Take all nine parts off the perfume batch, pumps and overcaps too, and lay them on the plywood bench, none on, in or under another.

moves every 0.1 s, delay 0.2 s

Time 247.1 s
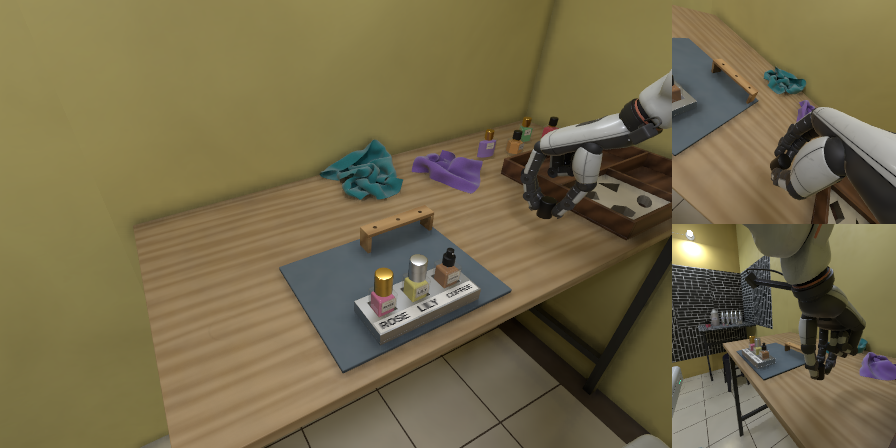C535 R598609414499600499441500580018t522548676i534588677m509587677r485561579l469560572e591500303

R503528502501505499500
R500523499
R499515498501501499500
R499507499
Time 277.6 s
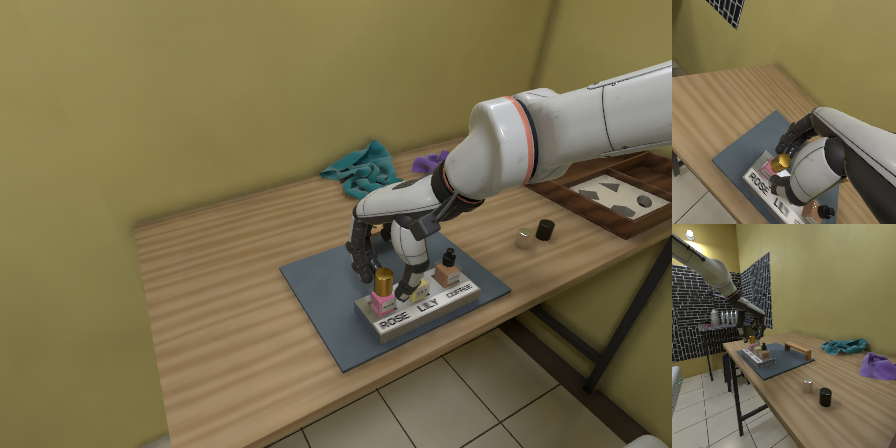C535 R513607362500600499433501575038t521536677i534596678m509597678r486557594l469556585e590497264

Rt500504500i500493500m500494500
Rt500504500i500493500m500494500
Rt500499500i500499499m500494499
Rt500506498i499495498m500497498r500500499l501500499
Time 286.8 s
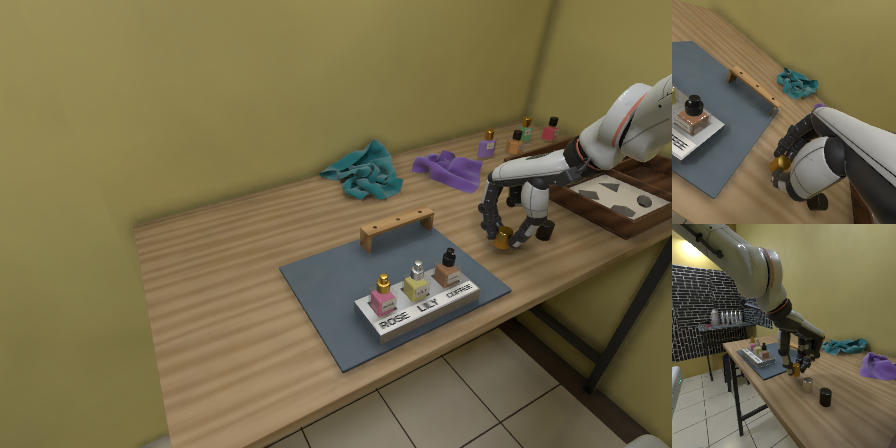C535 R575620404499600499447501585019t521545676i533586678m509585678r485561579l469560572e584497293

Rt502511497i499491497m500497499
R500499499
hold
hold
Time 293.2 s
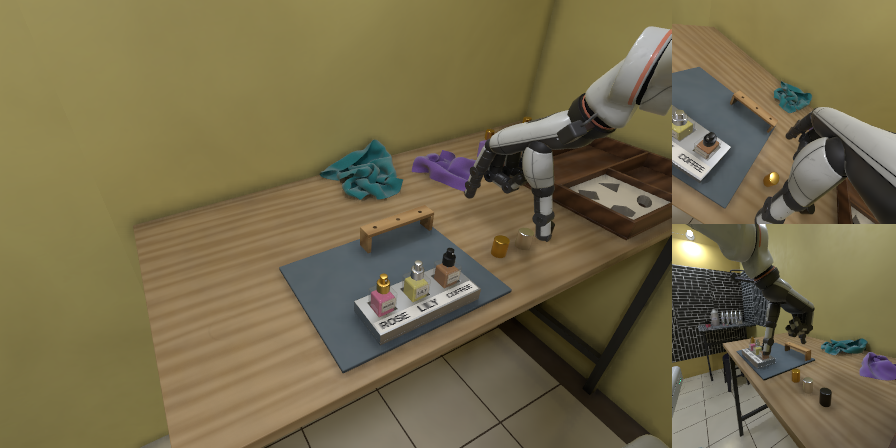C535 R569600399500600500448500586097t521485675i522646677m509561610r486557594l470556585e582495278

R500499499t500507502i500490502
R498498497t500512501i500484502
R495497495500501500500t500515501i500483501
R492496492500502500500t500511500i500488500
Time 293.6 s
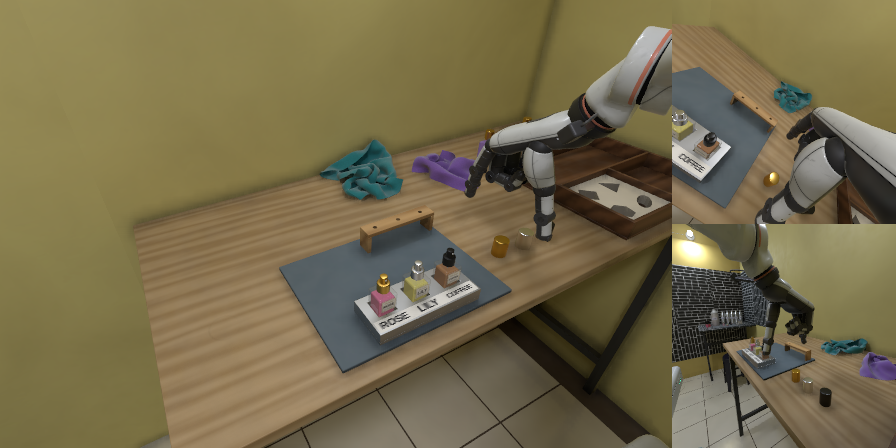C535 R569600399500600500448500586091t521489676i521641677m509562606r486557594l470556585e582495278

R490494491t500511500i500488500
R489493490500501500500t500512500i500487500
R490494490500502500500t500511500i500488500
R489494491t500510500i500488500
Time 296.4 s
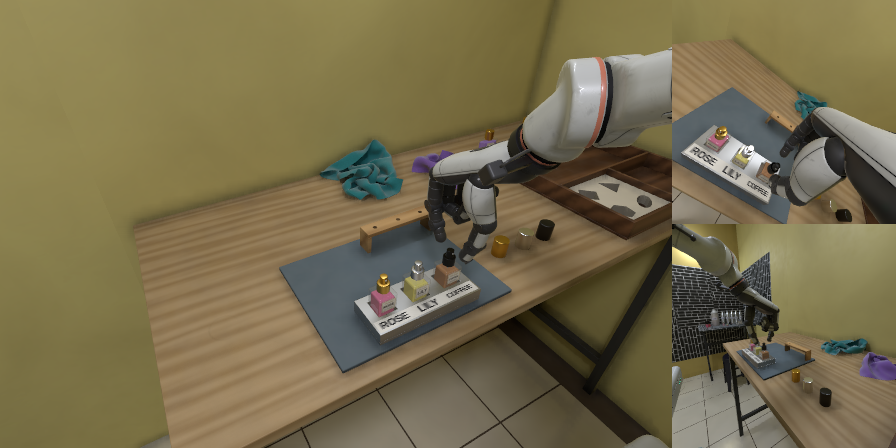C535 R541602378500600500453500588020t522537676i522596678m509562606r486557593l470555585e587498258

R500501500
R500503500
R501506500t500501500
R502508500t499500500
R502509500500501501500t500504499i500496499m500500499l500500499
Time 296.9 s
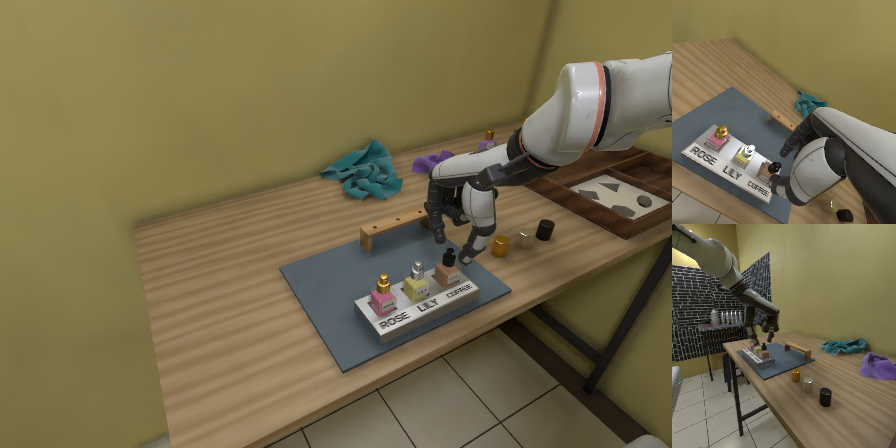C535 R541603378500600500453500588020t522537676i522596678m509562606r486557593l470555585e586497259

R501509500t500501500i499499500l500501500
R500508501500500500500t501503499i500497499
R501508501t501507499i501493499m500500496r500501496l500501497
R501506501t500499500i500501500m500500501r500500501l500499500
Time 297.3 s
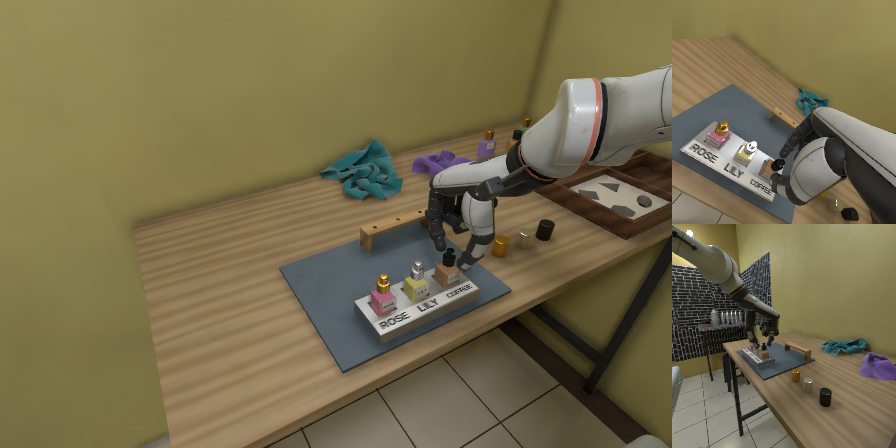C535 R542607378499600500453500588017t521539676i522594678m509562605r486557593l470556584e586497260

R501504500t499497501i499503501m500500502
hold
hold
hold
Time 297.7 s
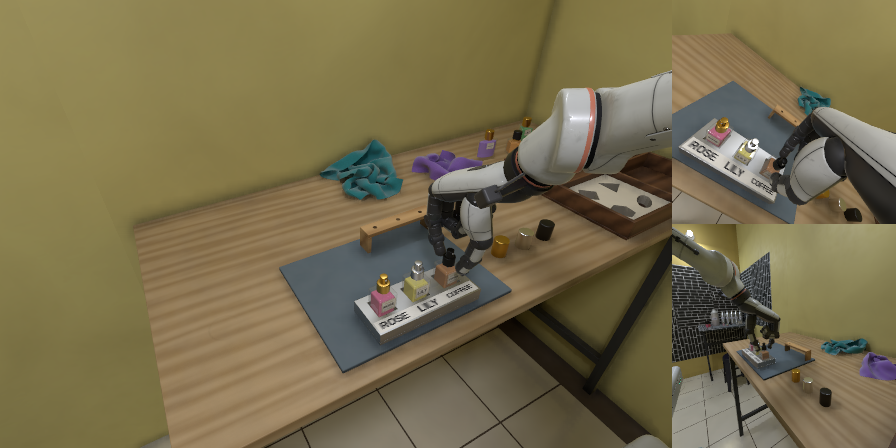C535 R542609378500600499453500588017t521539676i522594678m509562605r486557594l469555584e585497262

Rt500503500i500497500
Rt500505500i500495500
Rt500505500i500494500
Rt500504500i500494500
Rt500504500i500494500
Rt500504500i501494500
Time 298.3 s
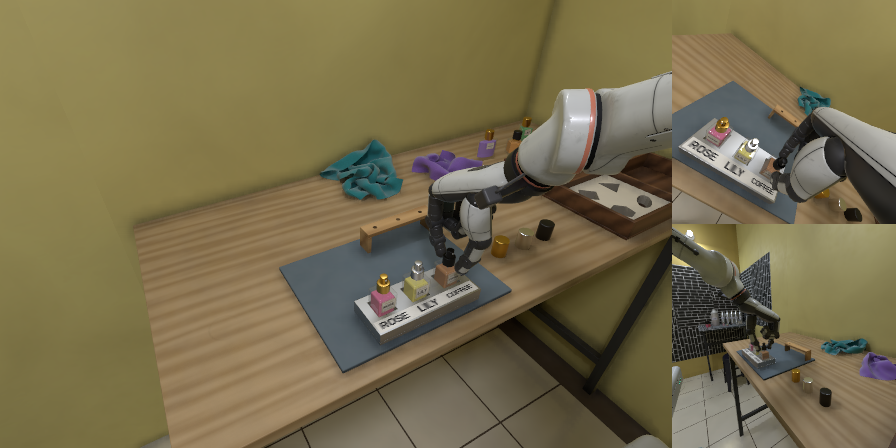C535 R542609378500600500453500588011t521543676i522590678m509562605r486557594l469555584e585497262

Rt500504500i500499499
Rt500504500i500500499
Rt500503499i501493498m500500499r500500499
Rt501508497i502485496m500500496r500500496l501501497
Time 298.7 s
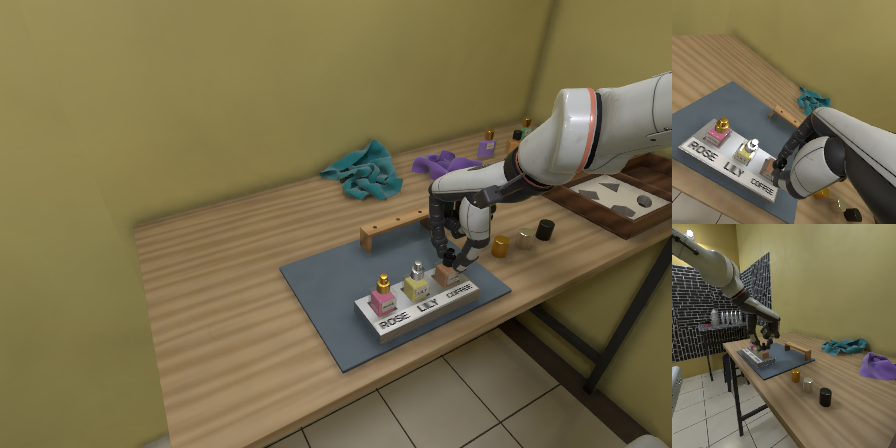C535 R542609378500600500453500588005t521547677i522586679m509562606r486557594l469555584e585497262

Rt501514495i503479494m500499495l501501496
Rt502516495m500500495r500500496
Rt502517495m500500495r500500496l501501496
Rm500500496r500500496
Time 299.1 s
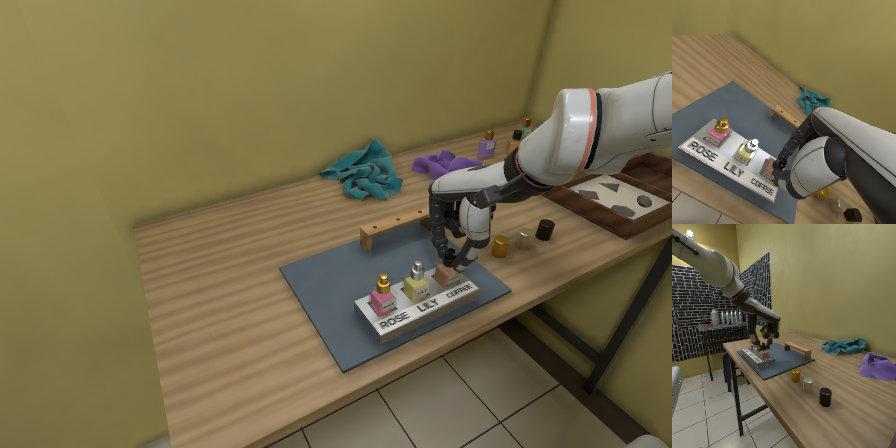C535 R542609378499600500453500588004t521548676i522584678m509562602r486557591l470556582e585497262

Rm500500496r500501496l501501497
Ri503483494m500500496r500501496l500501497
hold
Rm500500496r499501496l500501497
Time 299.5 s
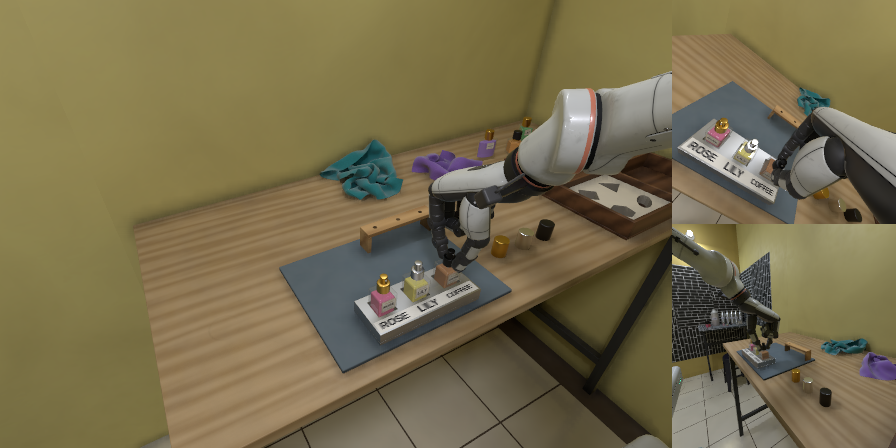C535 R542609378499600500453500588003t521548676i522583678m509562597r486557586l470557577e585497262

hold
Rm500501496r500501497l500501498
R500500499499497500500
R500500499499494500500m500501498r500502498l500501499
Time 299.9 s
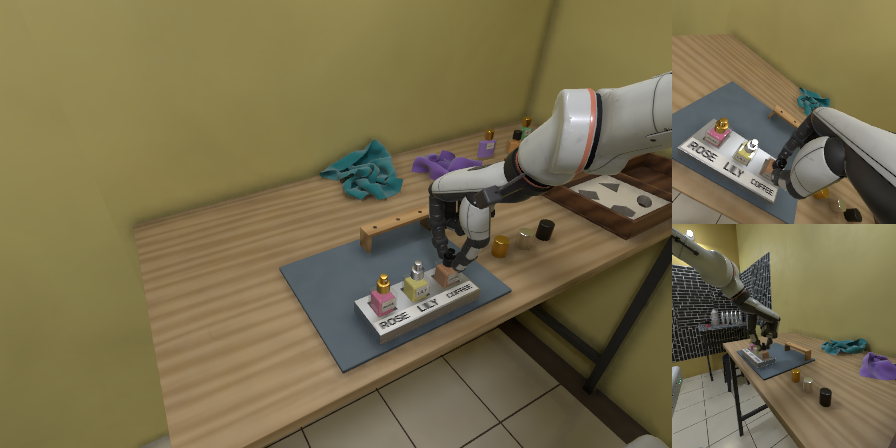C535 R542609378499600500453500588004t522548676i523583678m509562592r486558582l470558574e585497262

R500501499499492500500
R499500499500492500500
R500500499500492500500
R500500499499492500500
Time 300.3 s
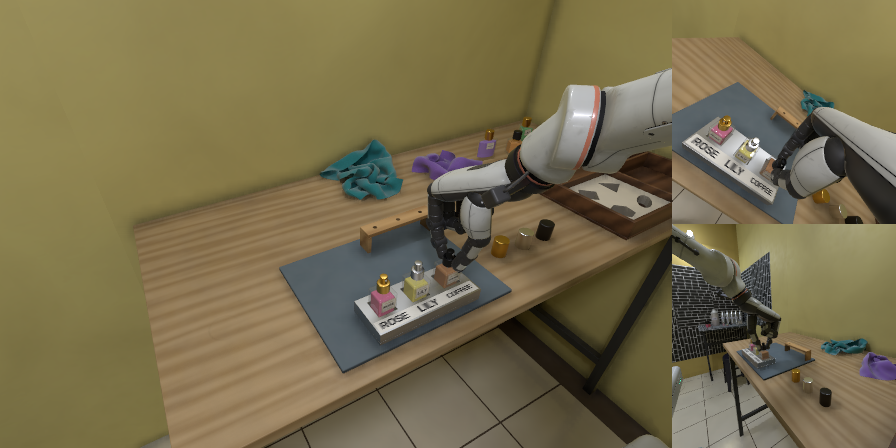C535 R542609378500600500447500585004t522548676i522583678m509564589r486560580l469560572e585496264

R500500499499491500500
R500500499499491500500
R500501499499492501500t498517494r499501500
R500501499500492501500
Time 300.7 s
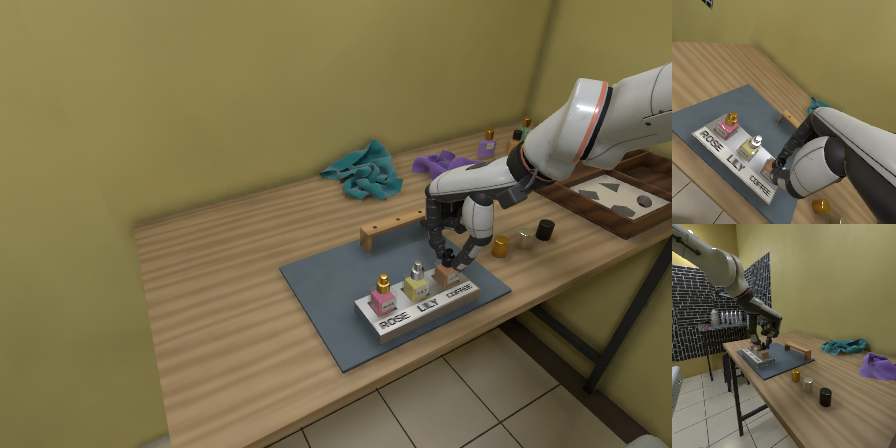C535 R541609378500600500437500577004t524548676i522583678m509564589r486560579l469560572e584496266

R500500500500492500500
R500500500500492500500
R500500500499492500500
R501499499499492500500t496516495
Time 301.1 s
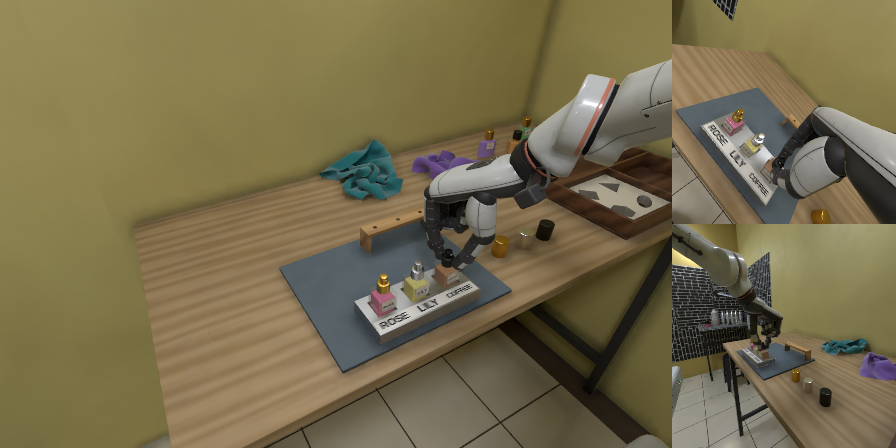C535 R541609378500600500428500569004t524548676i522584678m509564589r485561580l469560572e583496268

R501499499500494500500
R500500499500496501500
R500500499500497500500
R500499500500501500500t497517495i503482494
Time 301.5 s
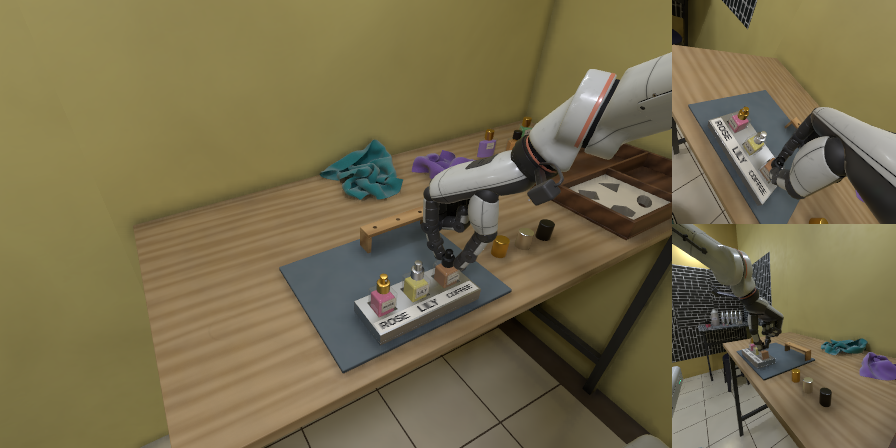C535 R542609378500600500421500562005t526548676i522584678m509564589r485561580l469560572e582496271

hold
hold
hold
hold
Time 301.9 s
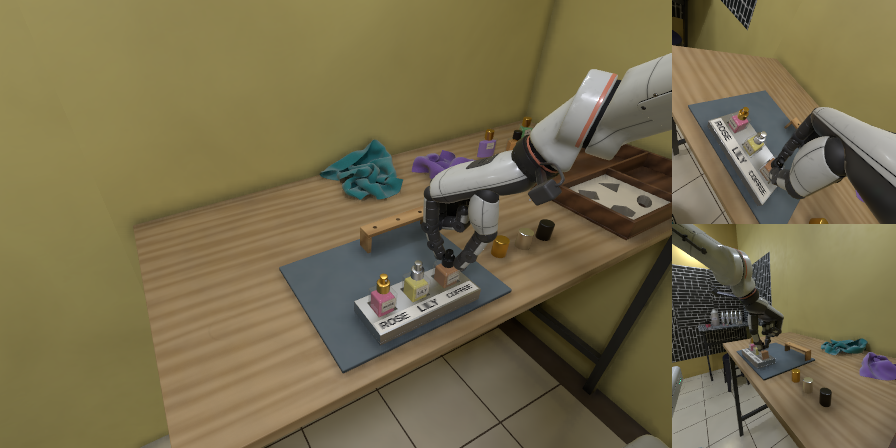C535 R541609378499600499422500562005t526547677i522583678m509564589r485561580l469560572e582496271

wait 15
Rt498512496i502488496
Rt500504499i501496499
Rt500499500i500501500
Rt500498500i500502500
R501500499t499498500i499502500
Rt500497500i500502500
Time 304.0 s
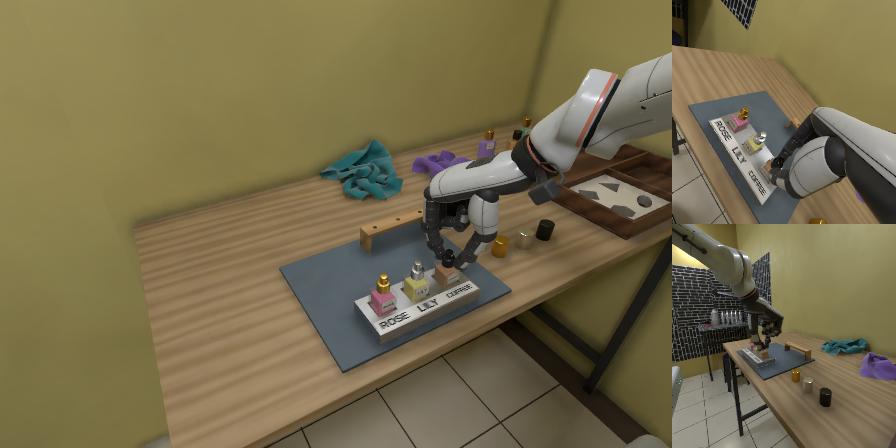C535 R541608378499600500421500562006t526546677i522584678m509564589r485561580l469560572e582496271

Rt499494500i499507500m500500503r500499502l500499502
Rt497496500i499509500m500499507l501497504
Ri499506500m500499505r500498509l501497508
Rt497500500i500502500m499499509r500498506l501499505
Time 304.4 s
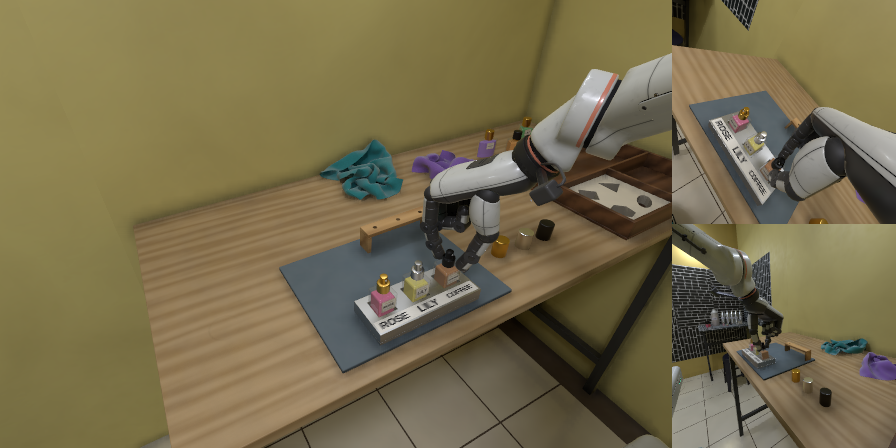C535 R542609378499600500421500562012t526542677i522588678m509564590r485560580l469559573e582496271

Ri500499500m499501506r500499503l501500503
Rm499501505r500500503l501500502
Rm500500503r500501504
Rm500500503r500500503l500500502
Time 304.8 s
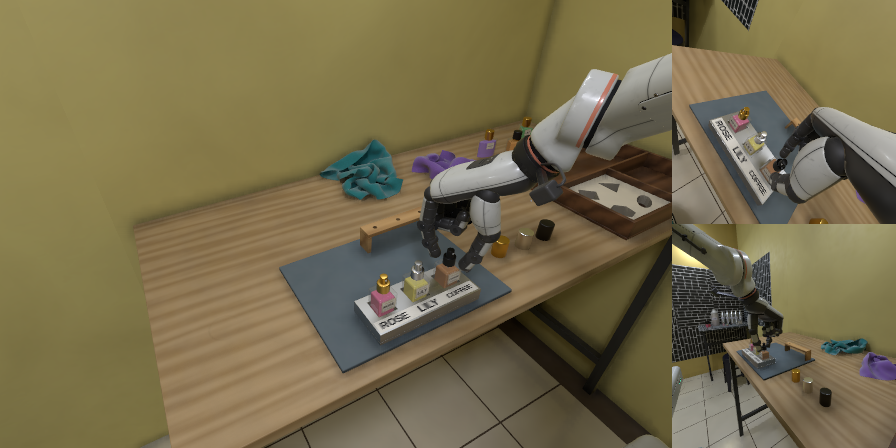C535 R542609378499600500421500562017t522540677i522594678m509562600r486558588l469557580e582496271

Rm500500503r500500503l500500502
Rm500500503l500500502
R500500500500502500500r500499502
R501500500500505500500l501499501
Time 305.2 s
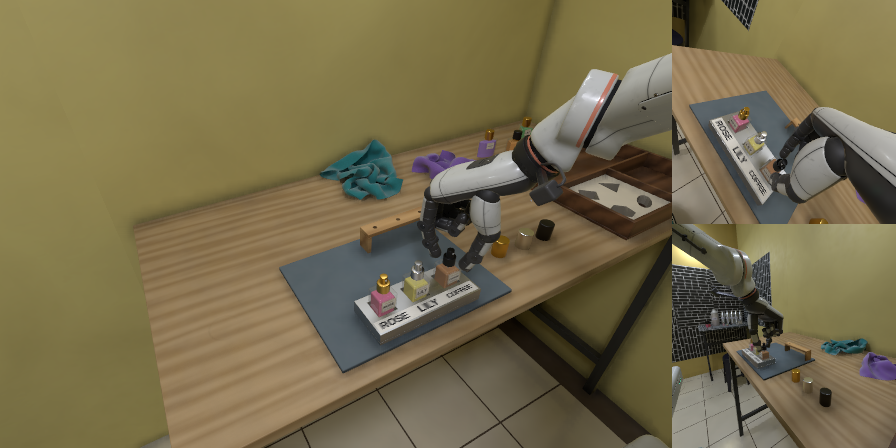C535 R542609378499600500421500562016t522540677i522593678m509562604r486558592l469556583e582496271

R501499500500508500500l501499501
R501499500500510499500
R500499499501511499500
R500499499501511500500
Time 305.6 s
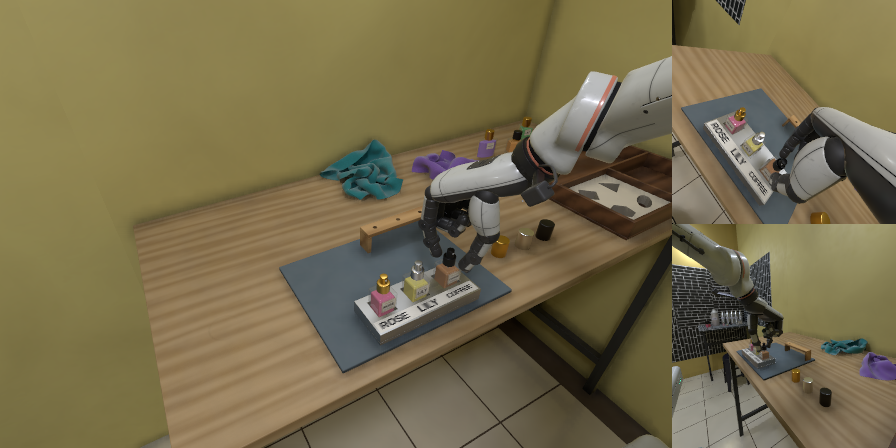C535 R542609378499600499427500568016t522540677i522593678m509562605r486557594l470555584e583496269

R500499499500511500500
R501500500500511500500
R500500500500511499500m499500500
R500499500501511499500
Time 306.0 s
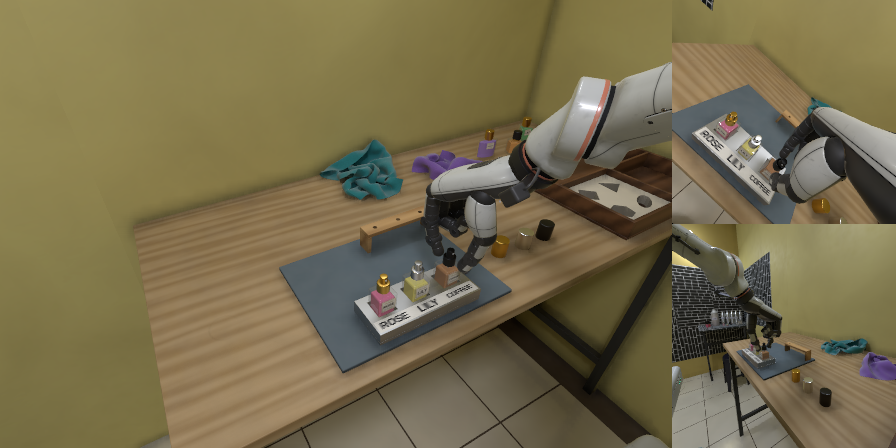C535 R542609378500600499440500580016t522540677i522593678m509562605r486557594l470555584e584496265

R500499500501508500500
R500500499500505500500i501500500
hold
hold
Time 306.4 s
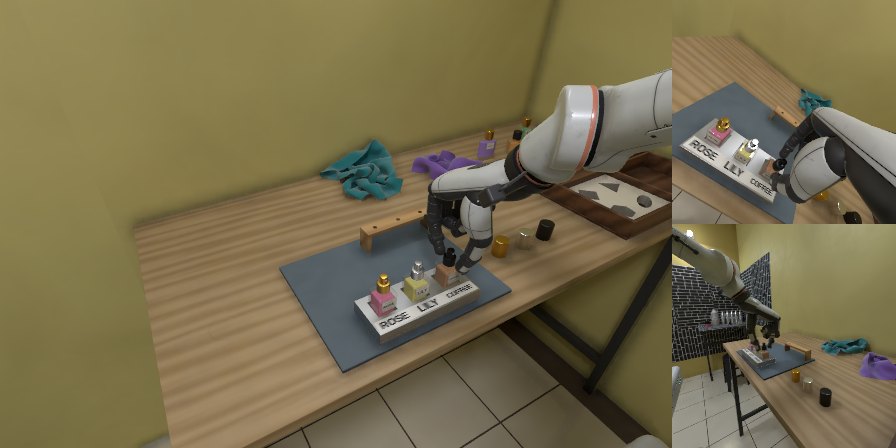C535 R542609378500600500452500588016t522540677i522593678m508562605r486557594l470555584e585497262

R501499500t500501500i500499500
R502499500t500503499i500497499
R503499500t500508498i501492498m499500497r500500498l500500498
R502499500t499502499i500498499m499500500r500501500l501500500
Rt500505499i501495499m500500498r500500498l500500498
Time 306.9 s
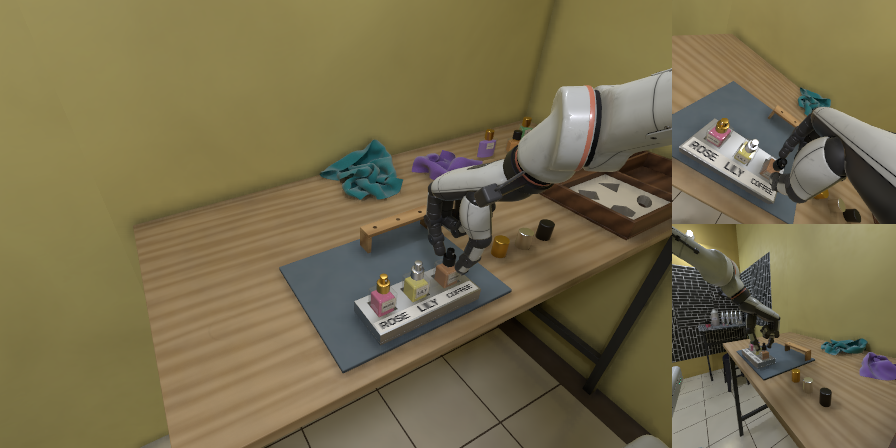C535 R542608378500600500453500588014t522541677i523592678m508562605r486557594l470555584e585497262

Rt501509498i502491498m500500495r500500496l501501496
Rt501513496i502487496m500500495r500500496
Rt500507498i500493498m500500496r500500496l501501496
Rt501508498i500492497m500500496r500501496l501501497
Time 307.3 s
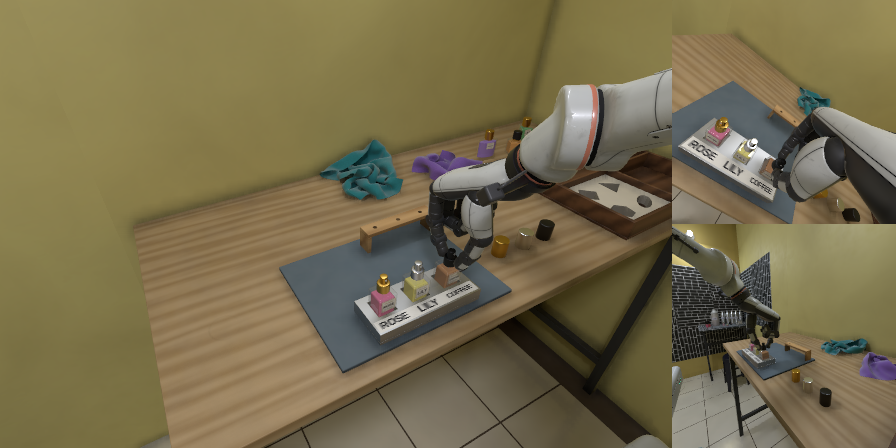C535 R542608378500600500453500588005t522547675i524586677m508562602r486557591l470556582e585497262

Rt501509498i500491497m500500496r500501496l500501497
Rm501500496r500501496l500501497
Rm501500496r500501496l500501497
Rt501510497i500491497m501500496r500501496l500501497
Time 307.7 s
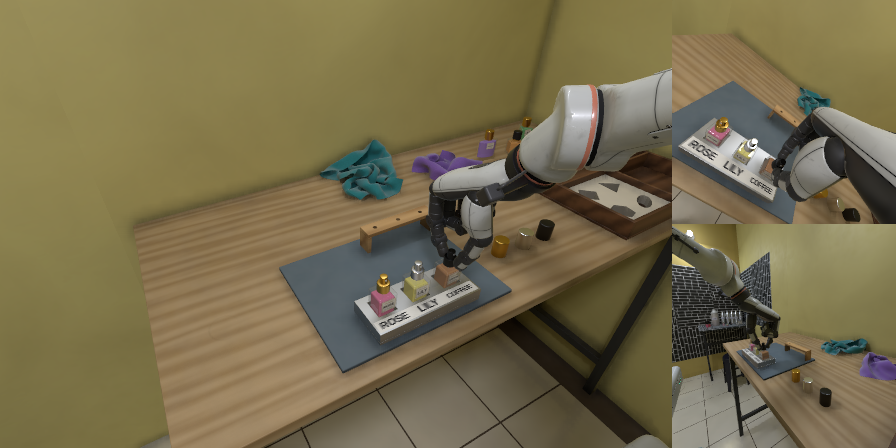C535 R542608378500600500453500588004t522548675i524585676m508562596r486558586l470557577e585497262

Rm500501496
Rm500501497r499502498l500501498
hold
hold
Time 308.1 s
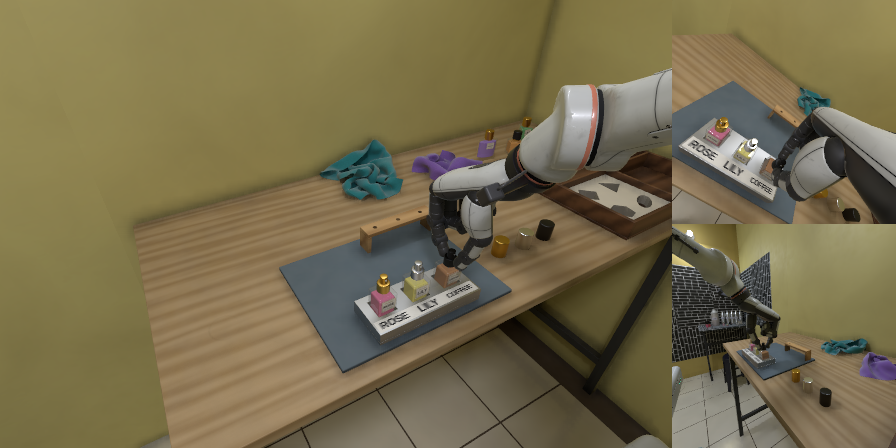C535 R542608378500600500453500588004t522548675i523585676m509563591r486559581l469559573e585497262

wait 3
Rt501506499i501495499
Rt500501500i500499500
Rt500499500i500501500
Rt500498500i500501500
Rt500498500i500502500
